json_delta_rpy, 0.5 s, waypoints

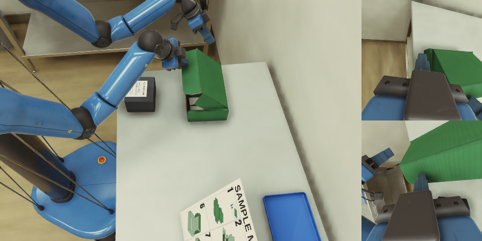R 560 151 1052, 48 35 -80, -4 -91 -42, 0. L 680 285 1023, 54 -28 -80, -18 -96 22, 0. Base. Camera 482 -560 1827, 5 51 -86, 100 -9 0

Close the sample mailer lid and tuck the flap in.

{"right": {"position": {"x": 0.5, "y": -0.1, "z": -0.5}}, "left": {"position": {"x": 47.8, "y": -48.4, "z": -4.3}, "rotation": {"roll": 0.4, "pitch": 17.1, "yaw": 1.2}}}
